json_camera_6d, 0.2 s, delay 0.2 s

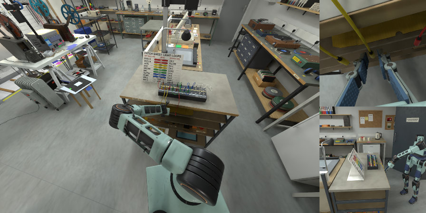R 51 55 1045, 12 11 99, 98 15 -13, 22. Base. Camera 1593, 0 -65 -76
{"arm": {"position": [0.051, 0.055, 1.045], "rotation": [0.167, -0.982, 0.092, 0.979, 0.154, -0.133], "gripper": 0.022}, "base": [0.000, 0.000, 0.000]}

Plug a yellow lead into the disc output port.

{"arm": {"position": [0.051, 0.056, 1.045], "rotation": [0.167, -0.982, 0.090, 0.979, 0.154, -0.133], "gripper": 0.000}, "base": [0.000, 0.000, 0.000]}
